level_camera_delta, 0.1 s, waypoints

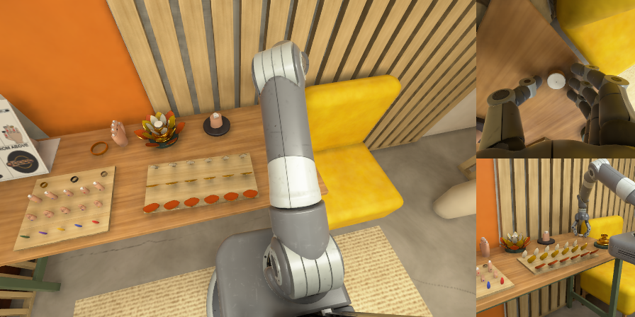R 212 743 732, 0 100 0, 82 0 -57, 51, tips 0 -38 176, 30 36 178, 0 36 178, -30 36 178. Base. Head -10 56. Camera 771, 0 83 56, 100 0 0

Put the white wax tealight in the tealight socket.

R500503500500500500495t500505500i500496500m500496500r500496500 E499500
